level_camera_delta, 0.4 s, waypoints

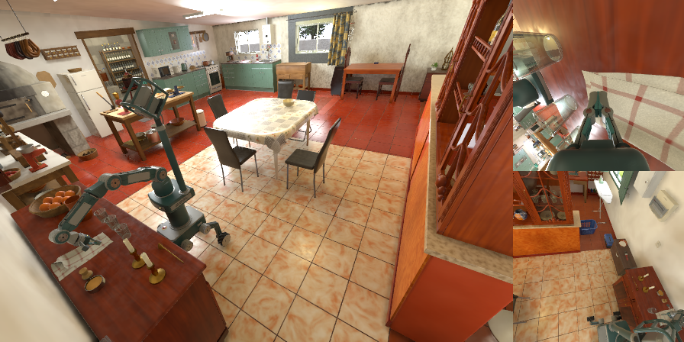R -1036 961 804, 32 85 41, -52 53 -67, 0. Base. Camera 1000, -6 56 83, 99 10 0

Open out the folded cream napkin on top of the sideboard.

R502502504491499507515
